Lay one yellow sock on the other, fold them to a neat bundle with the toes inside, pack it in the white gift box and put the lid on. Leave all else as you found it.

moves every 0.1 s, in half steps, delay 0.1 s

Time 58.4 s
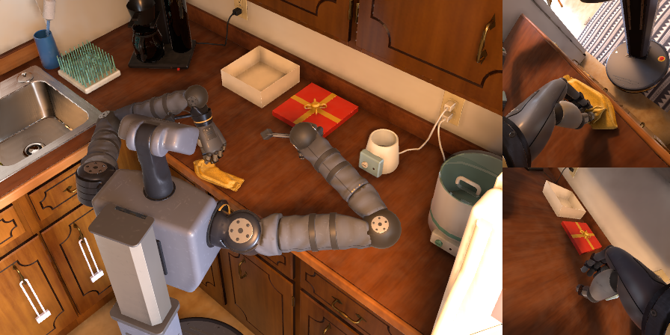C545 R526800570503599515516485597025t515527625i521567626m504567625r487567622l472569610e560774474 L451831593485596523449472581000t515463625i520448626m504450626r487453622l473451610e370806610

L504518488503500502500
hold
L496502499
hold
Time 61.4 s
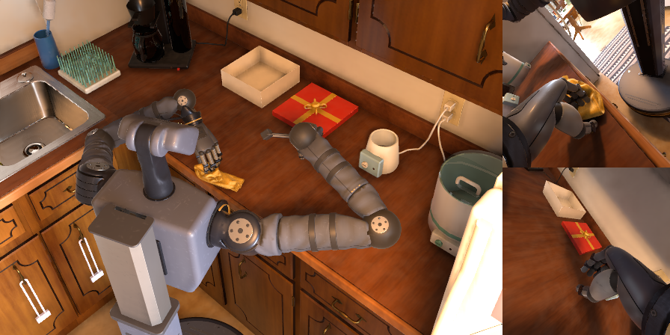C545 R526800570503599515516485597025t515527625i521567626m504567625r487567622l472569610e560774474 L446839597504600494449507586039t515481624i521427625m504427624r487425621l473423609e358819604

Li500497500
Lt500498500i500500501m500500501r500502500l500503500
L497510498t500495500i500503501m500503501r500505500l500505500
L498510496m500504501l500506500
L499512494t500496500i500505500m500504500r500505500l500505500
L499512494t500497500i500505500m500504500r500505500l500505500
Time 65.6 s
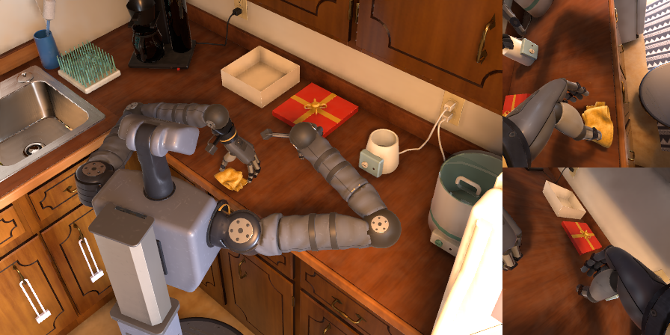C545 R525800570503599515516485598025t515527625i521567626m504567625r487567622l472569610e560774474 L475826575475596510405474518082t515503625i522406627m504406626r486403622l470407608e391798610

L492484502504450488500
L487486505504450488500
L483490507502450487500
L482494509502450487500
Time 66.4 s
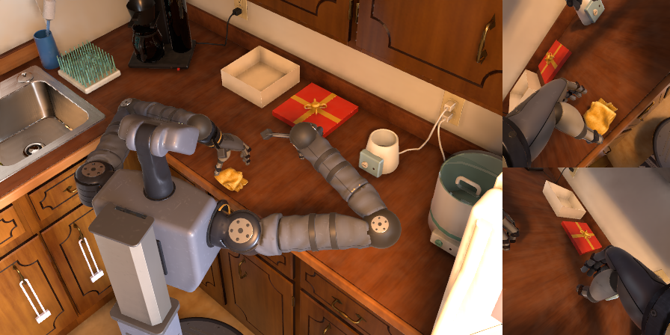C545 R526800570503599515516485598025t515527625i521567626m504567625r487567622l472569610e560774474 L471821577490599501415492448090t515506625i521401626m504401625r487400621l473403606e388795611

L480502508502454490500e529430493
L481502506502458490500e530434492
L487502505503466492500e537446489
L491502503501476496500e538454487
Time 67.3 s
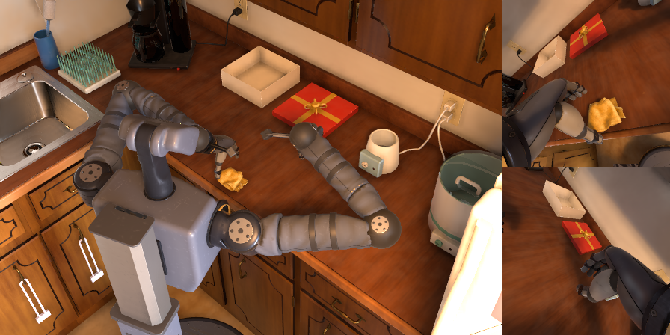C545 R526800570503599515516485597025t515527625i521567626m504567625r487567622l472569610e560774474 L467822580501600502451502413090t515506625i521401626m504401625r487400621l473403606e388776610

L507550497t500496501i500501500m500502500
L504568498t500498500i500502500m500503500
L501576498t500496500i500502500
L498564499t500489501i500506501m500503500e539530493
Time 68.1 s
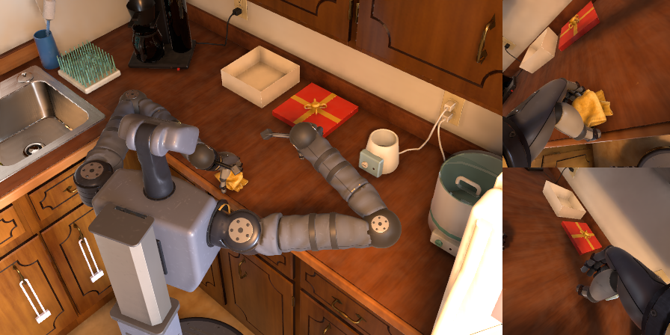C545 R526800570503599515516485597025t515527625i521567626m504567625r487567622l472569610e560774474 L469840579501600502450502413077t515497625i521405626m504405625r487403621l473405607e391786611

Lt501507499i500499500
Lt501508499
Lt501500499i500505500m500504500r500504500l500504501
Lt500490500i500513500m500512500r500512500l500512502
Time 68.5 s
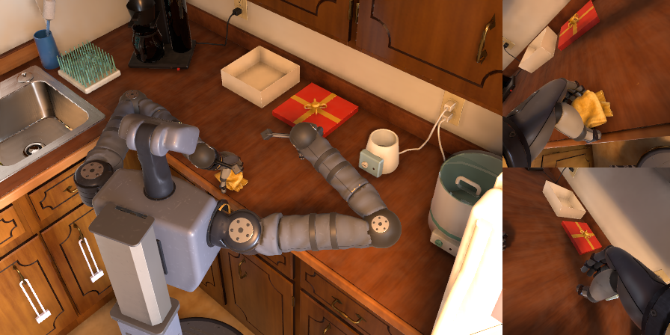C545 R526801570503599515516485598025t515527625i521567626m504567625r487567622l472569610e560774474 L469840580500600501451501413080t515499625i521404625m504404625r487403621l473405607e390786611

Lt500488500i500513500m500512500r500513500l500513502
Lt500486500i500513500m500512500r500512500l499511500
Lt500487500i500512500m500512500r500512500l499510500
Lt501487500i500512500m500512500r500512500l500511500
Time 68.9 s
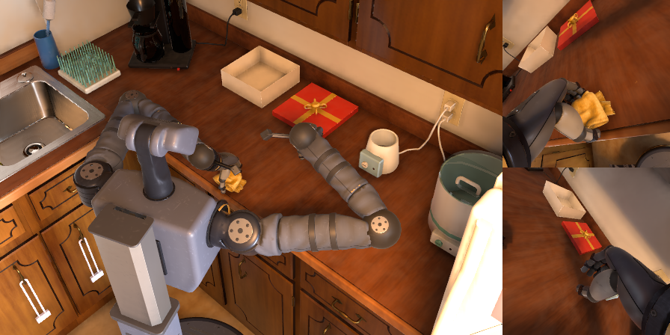C545 R525800570503599515516485597025t515527625i521567626m504567625r487567622l472569610e560774474 L469840579500600501450501413064t514496624i521419625m504417625r487417621l473420609e391787611

Lt501486500i500512500m500512500r500512500l500511500
Lt501486500i500512500m500512500r500512500l500511500
Lt501486500i500511500m500512500r500511500l500505500
Lt501486500i500506500m500505500r500505500l500504500
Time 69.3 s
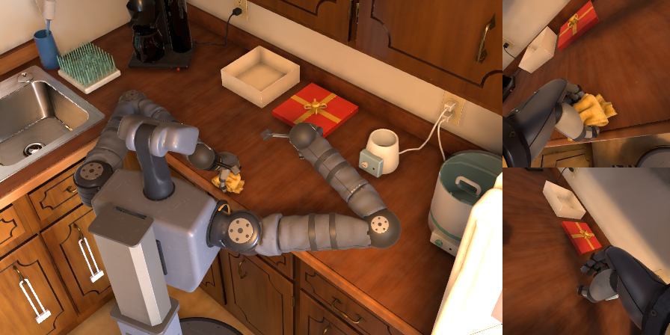C545 R526800570503599515516485597025t515527625i521567626m504567625r487567622l472569610e560774474 L469840579501600501450501413044t514491624i521433626m504432625r487432622l472434609e391787611

Lt500487500i500504500m500504500r500504500
Lt500487500r500502500
Lt500485500
Lt500489500i500503500r500502500l501502500
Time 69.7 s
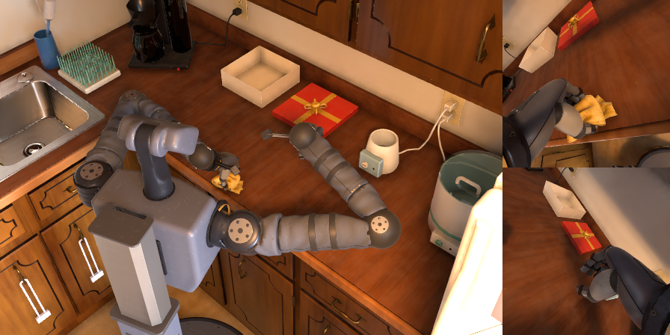C545 R525800570503599515516485597025t515527625i521567626m504567625r487567622l472569610e560774474 L469840579501600501450501413028t515482625i521439626m504439625r487439622l472438609e391786611

Lt501482496i500510497m500505498r500508500l501508500
Lt503468490i499518494m500510497r500509500l500509500
Lt504462487i499518493m500511497r500508500
Lt503475491i499512495m500507498
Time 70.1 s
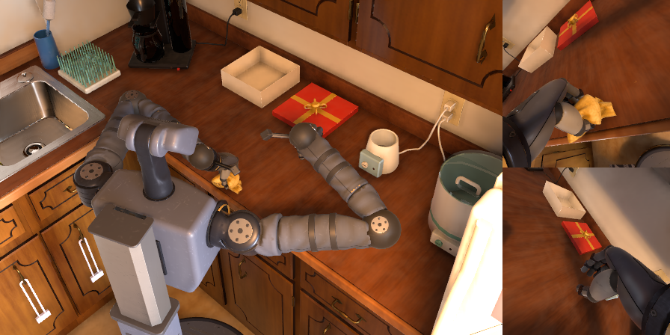C545 R525800570503599515516485597025t515527625i521567626m504567625r487567622l472569610e560774474 L468840579500600501450501413008t515469623i521448624m504445624r487446622l472444610e391787611

L496508502t502479493i499511496r500503499l500502500
L496492502t501484495i499510497m501504499r501503499l500503500
L496470502t501489497i500508498m501503500r501504499
L496440499t501492498i500507498l501503500
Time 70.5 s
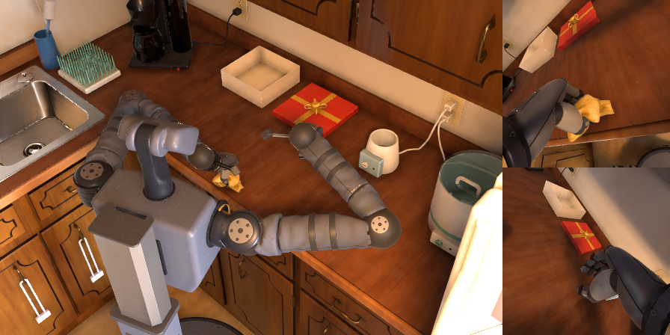C545 R526800570503599515516485597025t515527625i521567626m504567625r487567622l472569610e560774474 L469839579500600502450502413005t515467623i521447625m504447624r487449622l472448610e391786611

L495416497t500493499i500506499
L495404497t500495500m500503500e523424484
L496400499i499505499e520408478
L498410499t500494499e523426477
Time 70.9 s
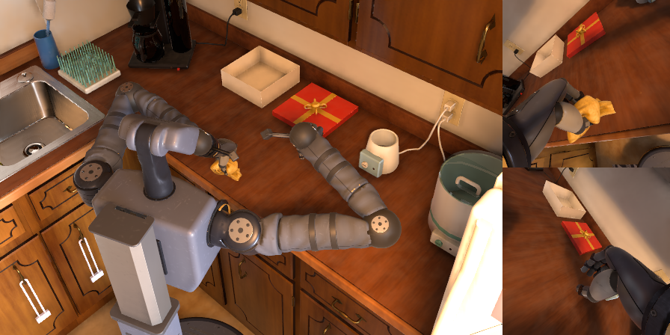C545 R526800570503599515516485597025t515527625i521567626m504567625r487567622l472569610e560774474 L468823579501600502450502413007t515470625i522448626m504448625r488452622l473451610e389775610

L497428498m500503499e525452481
L496460499t500494499
L496488499
Lt500494499
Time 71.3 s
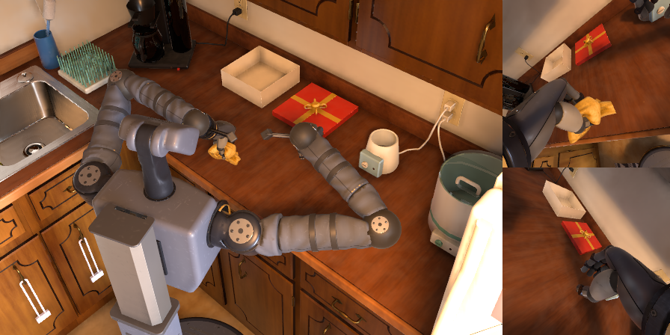C545 R526800570503599515516485597025t515527625i521567626m504567625r487567622l472569610e560774474 L469807579501600502450502413007t515471625i521448626m504449626r488452622l473451610e387764607

hold
Lt500494499
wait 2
B500500496
B501500486
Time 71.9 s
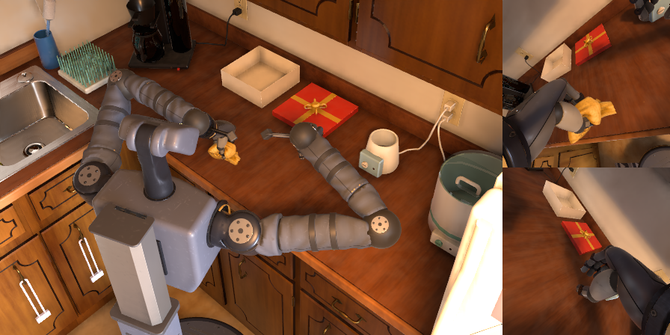C545 R526800570503599515516485597025t515527625i521567626m504567625r487567622l472569610e560774474 L469807579500600502450502413007t515472625i521449626m504449626r488452622l473451610e387764607

B501500473
L499500497 B502500462
R498500496 B502500453
B502500444
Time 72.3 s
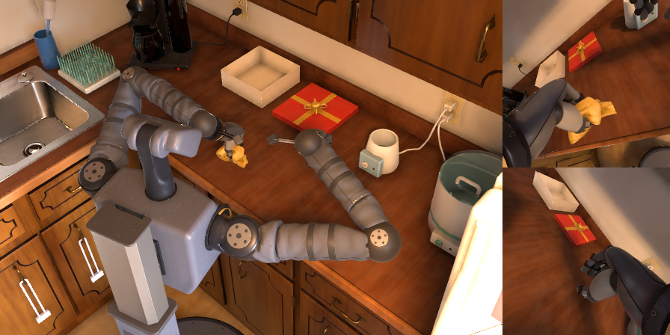C545 R533800561504599515525485596025t515527625i521567626m504567625r487567622l472569610e559774464 L477807575501600502443502418007t515471625i521449626m504449626r488452622l473451610e396764610

B502500437
B503500431
L516498484 B504500427
B504499423
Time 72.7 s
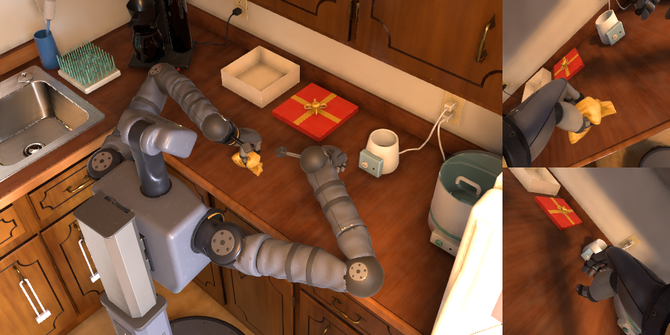C545 R542799541508599513543485589025t515527625i521567626m504567625r487567622l472569610e551777437 L490807565502600501428502431007t516471625i521449626m504449625r488452622l473451610e422763611

R511506488 Lm500502500 B503499422
B503499425
L484498506499500497500i500504499 B503499429
B502499433
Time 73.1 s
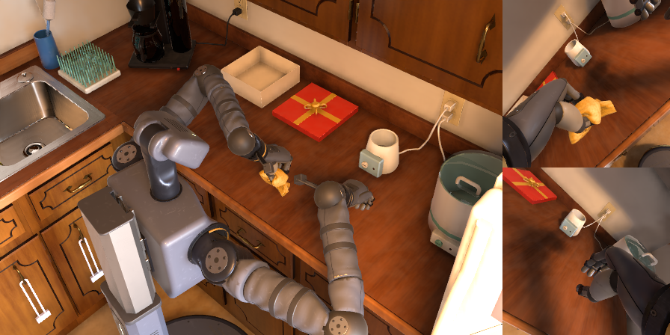C545 R553800510510599511563485576025t515527625i521567626m504567625r487567622l472569610e535778408 L509807546501600502413502450007t516471625i521449626m504450626r488452622l473451610e453763608

B502499438
B502499446
L497502501 B501499455
R498502503 B499499463
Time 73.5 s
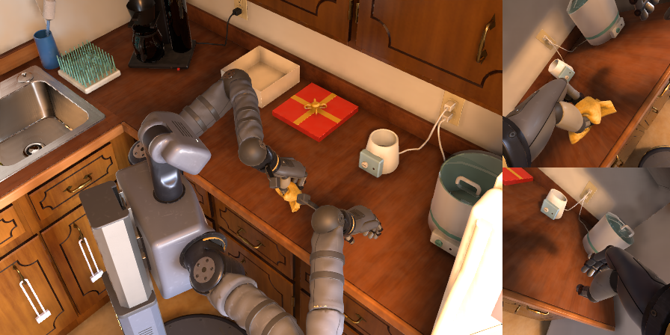C545 R555800488512599510575485564025t515527625i521567626m504567625r487567622l472569610e519778390 L518807531502600501406502466007t516471625i521449626m504450626r488452622l473451610e475763601

R503504499 B498499474
B499499487
R508508488502500501500 L505504489
hold
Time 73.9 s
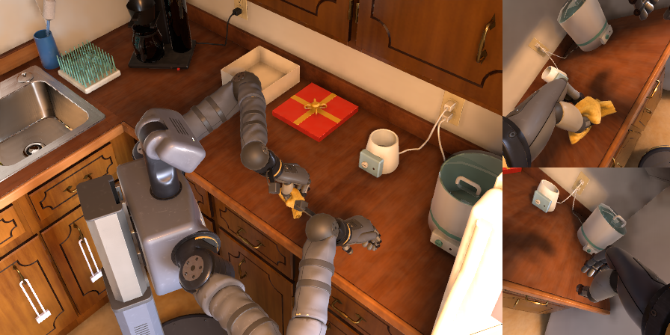C545 R554800481512599508579485559025t515527625i521567626m504567625r487567622l472569610e509778382 L520807527502600500404502472007t516471625i521449626m504450626r488452622l473451610e484763595

hold
hold
hold
L501502491
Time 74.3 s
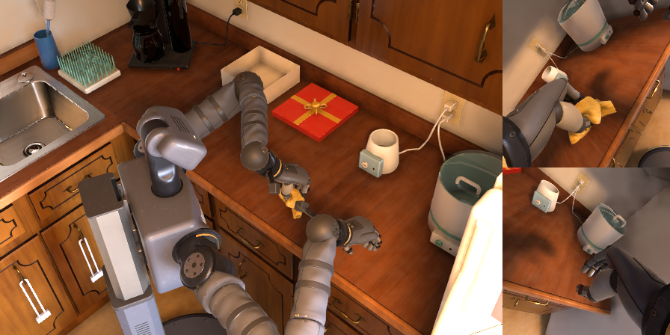C545 R554800481513599509579485559025t515527625i521567626m504567625r487567622l472569610e507780381 L519807526502600501404502472007t516471625i521449626m504450626r488452622l473451610e485762593

hold
hold
hold
R497502498 L497502498 B500500500
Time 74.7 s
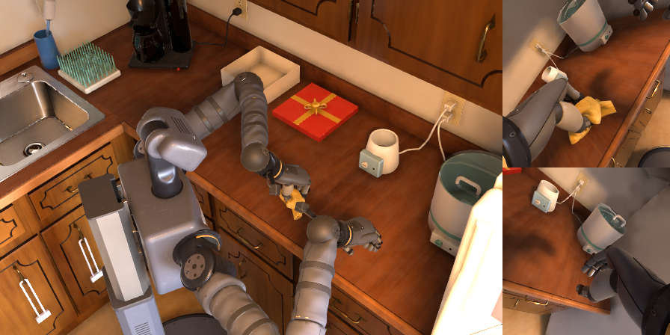C545 R554800481512599509579485560025t515527625i521567626m504567625r487567622l472569610e508780381 L519807526502600501404502471007t516471625i521449626m504450626r488452622l473451610e485762593

R498502496
hold
L500500493
L499500502
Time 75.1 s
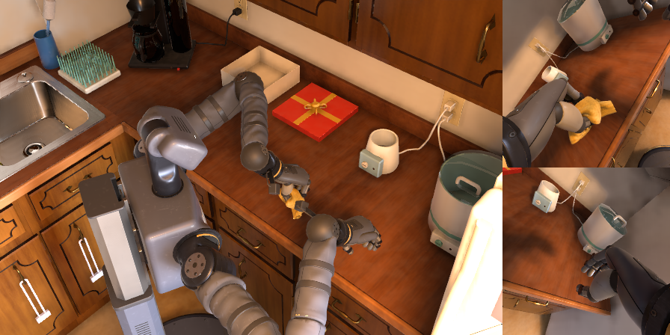C545 R554800481512599509579485560025t515527625i521567626m504567625r487567622l472569610e508780381 L519807526502600501404502471007t516471625i521449626m504450626r488452622l473451610e485762593

L494500533501496498500
L489500565501494498500
L486500590500494500500
L486502605500492500500
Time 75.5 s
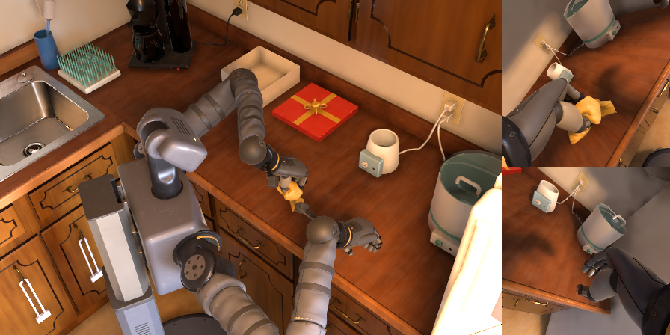C545 R554800480512599509579485559025t515527625i521567626m504567625r487567622l472569610e508780381 L518807536503600502405503469007t516471625i521449626m504450626r488452622l473451610e481763600

L484502611500490500500
L484502608500490500500e382530601
L483502605500492500500
L482498600503492499500
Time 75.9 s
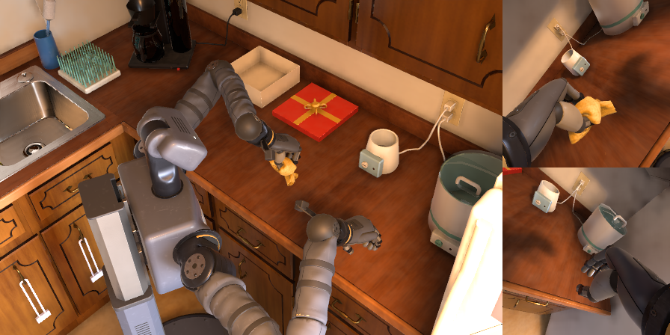C545 R554800482512599509579485560025t515527625i521567626m504567625r487567622l472569610e508780382 L514807561503600501408503462007t516471625i521449626m504450626r488452622l473451610e463768619

L483496595503490499500
L483498598503490499500
L484500603501490498500
L485500606501490498500
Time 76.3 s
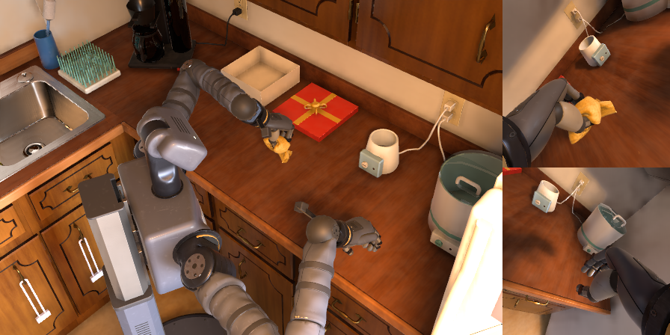C545 R554800481512599509579485559025t515527625i521567626m504567625r487567622l472569610e507780381 L511807584504600502410504456007t516471625i521449626m504450626r488452622l473451610e442774631

L485500606500490500500
L484500603503492499500e393526511
L485500602503492499500
L485498602501490498500
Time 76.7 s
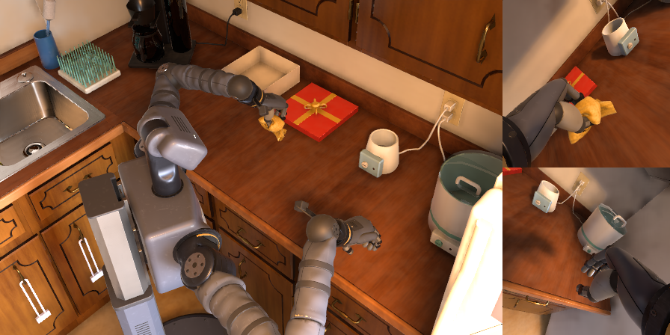C545 R554800481512599509579485560025t515527625i521567626m504567625r487567622l472569610e507780381 L507807609504600503413505450007t516471625i521449626m504450626r488452622l473451610e421780635

L483500605501490498500
R501502496 L485500606501490498500
L486500605501490498500
L485498602501492498500
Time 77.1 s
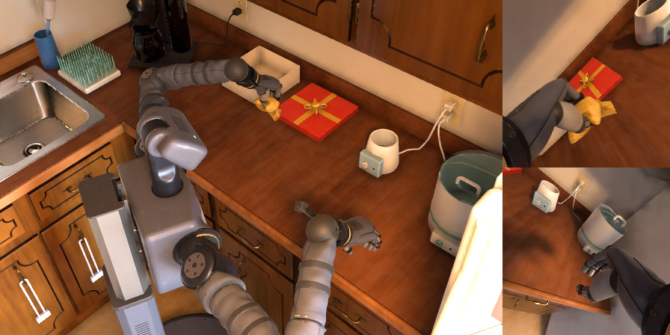C545 R554800481512599509579485560025t515527625i521567626m504567625r487567622l472569610e507780381 L504807634505600504418506444007t515471625i521449626m504450626r488452622l473451610e408784635

L485498602501492498500
L484500603501490498500
L484500603501490498500
L484500603501490498500
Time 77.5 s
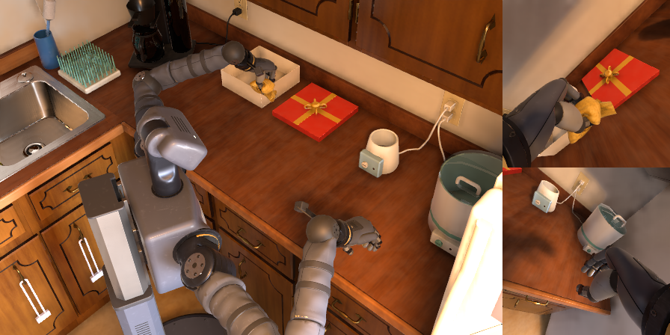C545 R554800481512599509579485560025t515527625i521567626m504567625r487567622l472569610e507780381 L500807657505600504422507438007t515471625i521449626m504450626r488452622l473451610e402786634

L484498603501492498500
L484498603501492498500
L485500602503490499500e535492505
L485500602503490499500e549488507
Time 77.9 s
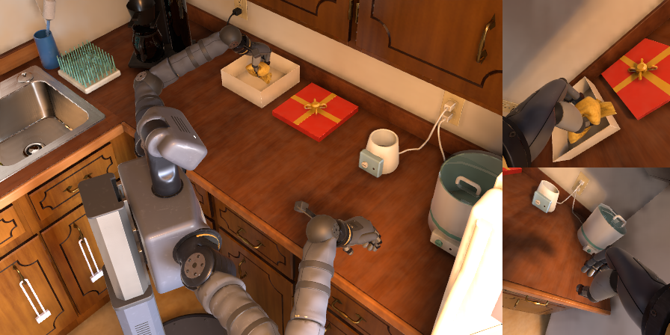C545 R554800481512599509579485560025t515527625i521567626m504567625r487567622l472569610e507780381 L496807682505600505426507433007t515471625i521449626m504450626r488452622l473451610e402786634

L487500600501492498500
L488506591501492498500
L489520568
L493526541
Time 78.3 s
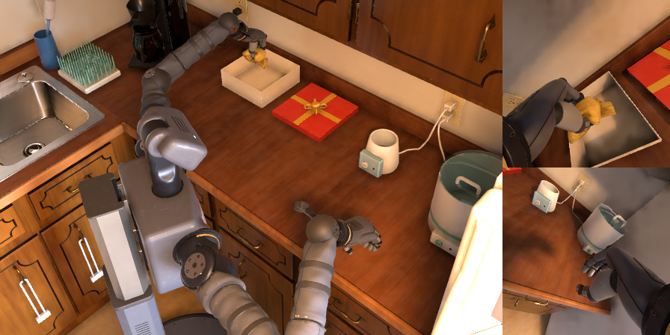C545 R554800481512599509579485560025t515527625i521567626m504567625r487567622l472569610e507780381 L493808704506600505430507429007t515471625i521449626m504450626r488452622l473451610e409784635

L497516515
hold
hold
L500498490500498500500
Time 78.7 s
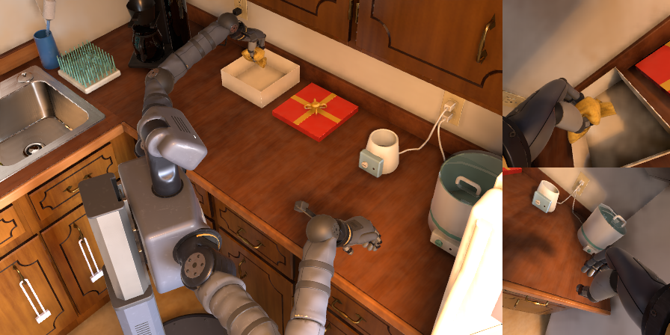C545 R554800481512599509579485560025t515527625i521567626m504567625r487567622l472569610e507780381 L492811709506600506430508429007t515471625i521449626m504450626r488452622l473451610e412785635

hold
hold
hold
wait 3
L498522492
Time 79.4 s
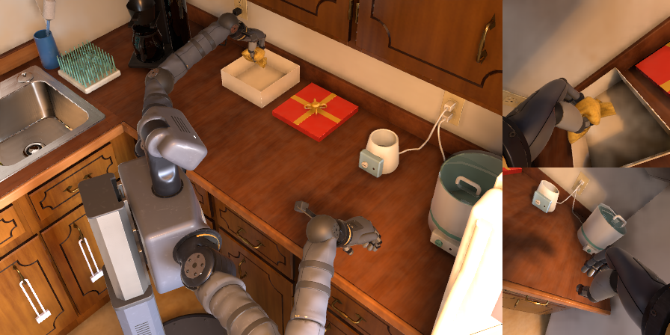C545 R554800481512599509579485560025t515527625i521567626m504567625r487567622l472569610e507780381 L493811709506600506431508428007t515471625i521449626m504450626r488452622l473451610e412785635

L497546491
L496568492
L498578492
L498576492
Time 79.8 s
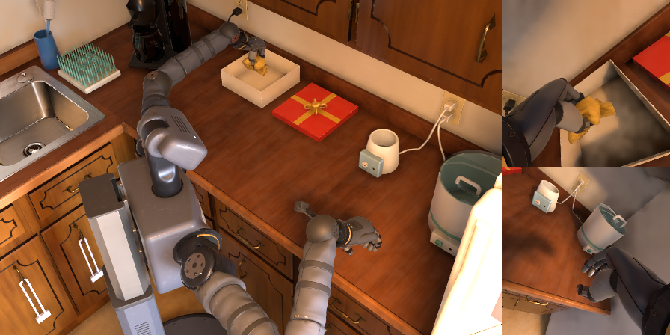C545 R554800481512599509579485560025t515527625i521567626m504567625r487567622l472569610e507780381 L492822708505600506431508428007t515471625i521449626m504450626r488452622l473451610e410787635

L498566492
L498550492
L498534492
L498518492
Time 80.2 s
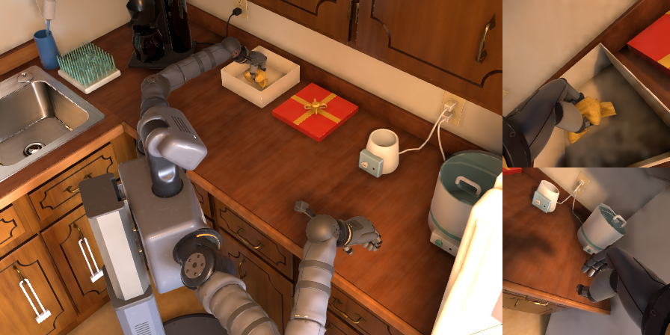C545 R554800481512599509579485560025t515527625i521567626m504567625r487567622l472569610e507780381 L493836708506600506431508428007t515471625i521449626m504450626r488452622l473451610e408790635

hold
hold
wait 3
L500496490
L501494488
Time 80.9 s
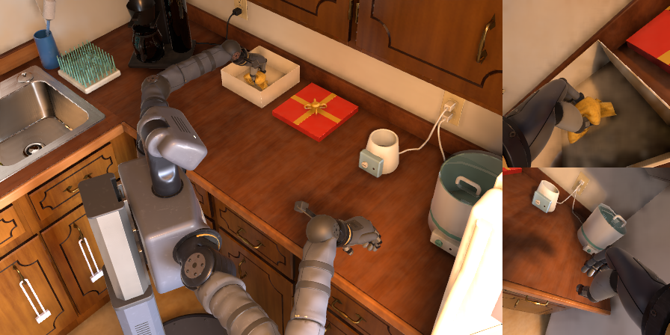C545 R554800481512599509579485560025t515527625i521567626m504567625r487567622l472569610e507780381 L493837708506600506431508428007t515471625i521449626m504450626r488452622l473451610e408791635

hold
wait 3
Li500503499m500501499r499500500l499499500
Lt500502500i500493502m500491501r499490502l496489502
Lt500514500i500479502m500479501r498472502l498477503
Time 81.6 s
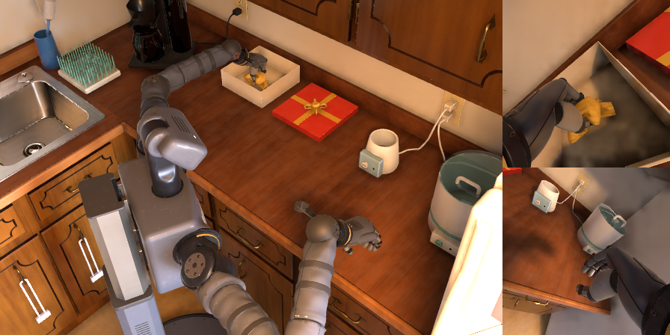C545 R554800481512599509579485560025t515527625i521567626m504567625r487567622l472569610e507780381 L493837708506600506431508428008t515471625i522449626m504449626r487451622l472451610e408791635

Lt500522499i499470500m500470500r500468500l500467500
Li499475499r501473498l503475498
Li500483498m500486499r502486498l502484497
Li500492498m500492498r501493499l501492498
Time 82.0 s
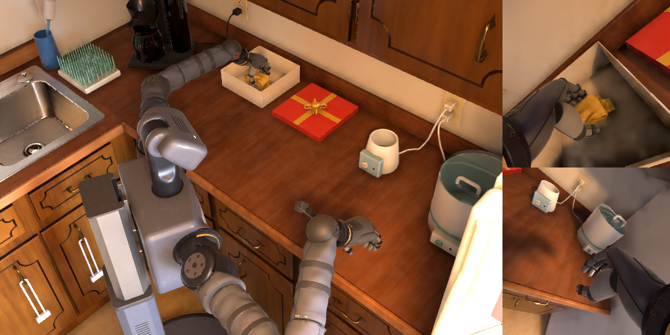C545 R554800481512599509579485560025t515527625i521567626m504567625r487567622l472569610e507780381 L493837708506600506431508428058t515492625i521418627m504419627r487416622l472416611e408791635

Lm500495499
hold
hold
L498494492
L498478492
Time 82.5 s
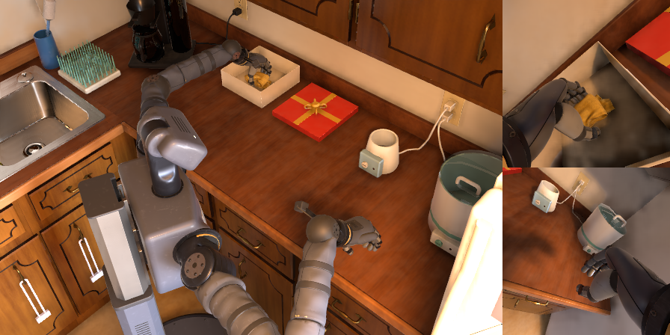C545 R554800481512599509579485560025t515527625i521567626m504567625r487567622l472569610e507780381 L493837708506600506431508428066t515494624i521413625m504413625r488412622l472411609e408791635

L498456492
Re537472531 L498432492499502502500e545484505
L501414491498502503500
L507404486
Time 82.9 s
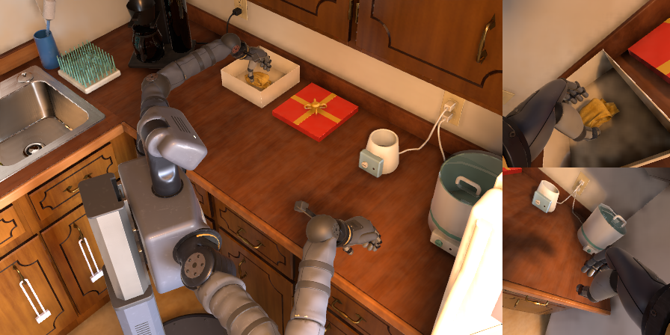C545 R554800481512599509579485560025t515527625i521567626m504567625r487567622l472569610e507780381 L493828708505600505431507428066t515494624i521413625m504413625r488412622l472411609e408789635

L518412474498500503500
L540440452
L562472436496500502500
L572494428
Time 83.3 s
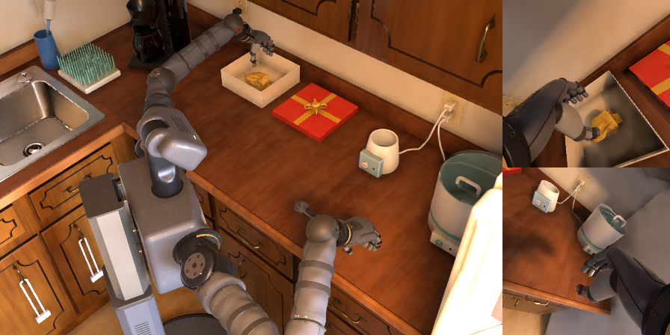C545 R554800481512599509579485560025t515527625i521567626m504567625r487567622l472569610e507780381 L498810703504600504430505428066t515494624i521413625m504413625r488412622l472411609e414784635

L573502426499500502500e560492498
L573504426498500503500
L573502426
L571506425499500502500
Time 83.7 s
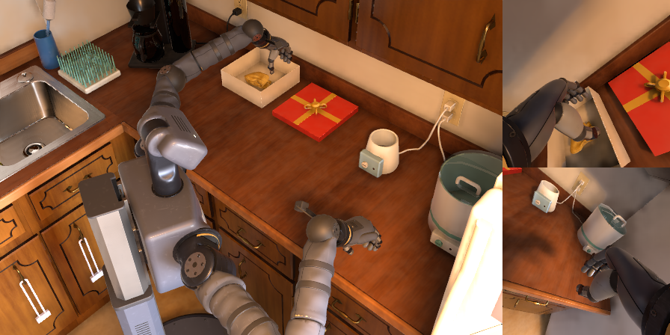C545 R554800481512599509579485560025t515527625i521567626m504567625r487567622l472569610e507780381 L514809689502600502431503428066t515494624i521413625m504413625r488412622l472411609e423782635

L571508425499500502500
L570514427496500502500
L568522430e572502484
L558534438
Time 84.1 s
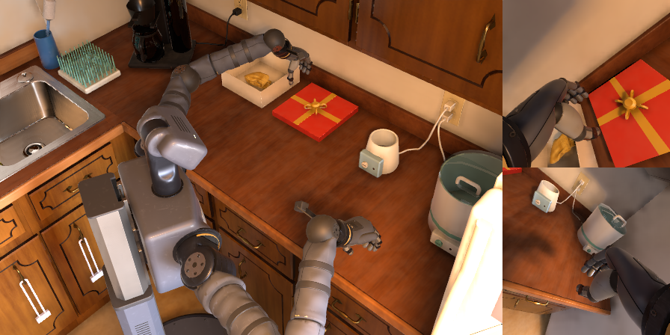C545 R554800481512599509579485560025t515527625i521567626m504567625r487567622l472569610e507780381 L530812674501600501431501428066t515494624i521413625m504413625r488412622l472411609e435782634

L546540447
L532540461
L518530474
L507516486
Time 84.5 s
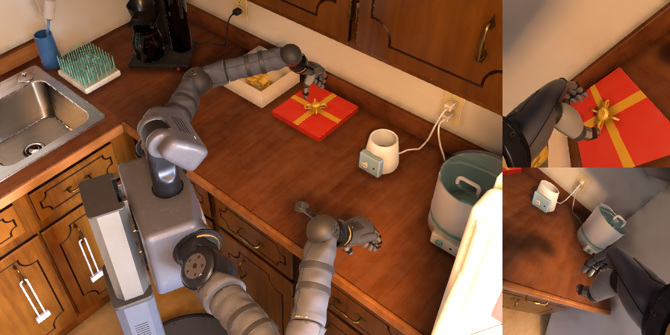C545 R554800481512599509579485560025t515527625i521567626m504567625r487567622l472569610e507780381 L541819663500600500431500428066t515494624i521413625m504413625r488412622l472411609e443783632

hold
hold
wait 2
L497500493
L496500492
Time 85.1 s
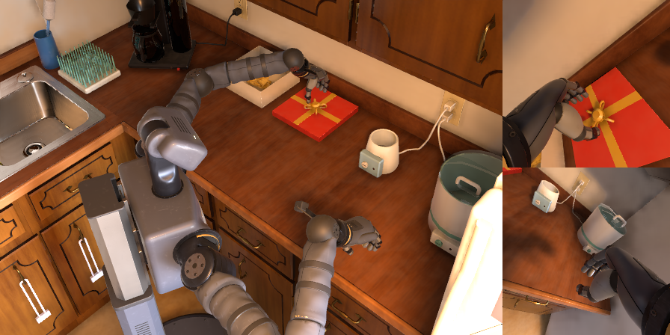C545 R554800481512599509579485560025t515527625i521567626m504567625r487567622l472569610e507780381 L543822662501600500431500428066t515494624i521413625m504413625r488412622l472411609e444784631

hold
hold
L499502494t500499500i500502500m500501500r500501500
L499516494t500495500i500506500m500505500r500505500l501505500
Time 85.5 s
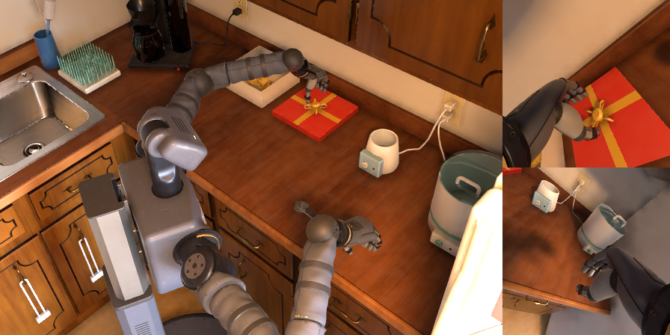C545 R554800481512599509579485560025t515527625i521567626m504567625r487567622l472569610e507780381 L542822662501600500431500428066t515494624i521413625m504413625r488412622l472411609e444784631

L499530494t500495500
L496540495t500495500i500506500m500505500r500505500l500504500
L496542495t500496500i500504500m500505500r500505500l500504500
L498536496t500501500i500500501m500501500
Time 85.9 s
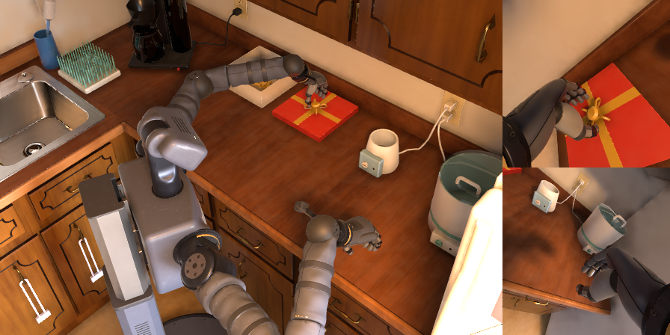C545 R554800481512599509579485560025t515527625i521567626m504567625r487567622l472569610e507780381 L542828662501600500431500428054t515488624i521420625m504418626r488418622l473416609e444786632

L498524496t501491499i500504500m500502499l500502500
L497512493t500497500i500501500m500502500
Lt500493500i500504500m500503500r500501500
Lt500502500i500499500m500501500
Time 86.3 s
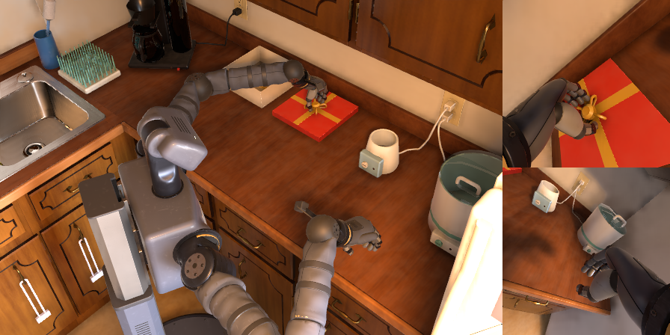C545 R554800481512599509579485560025t515527625i521567626m504567625r487567622l472569610e507780381 L542833662501600500431501428046t515483624i521422625m504421625r488420622l473419609e443788632

hold
Lt501493500i500507500m500508500
Lt502484500i500509500m500508501
Li500509500m500509500
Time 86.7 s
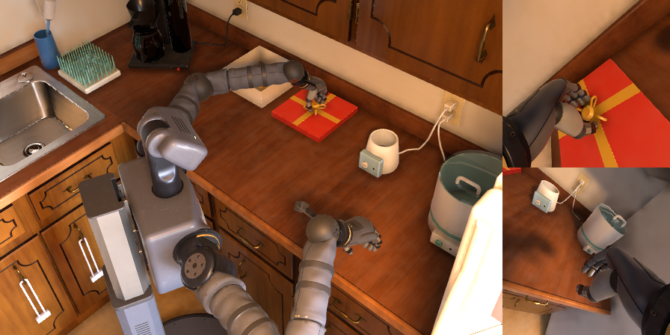C545 R554800481512599509579485560025t515527625i521567626m504567625r487567622l472569610e507780381 L542833662501600500431500428038t516479624i521426626m504427625r488421622l473419609e443788632

Lt501486500i500507500m500507500
Lt501482498i500507500
Lt502477495i500510499m500508499
Lt501477494i500513497m501511497
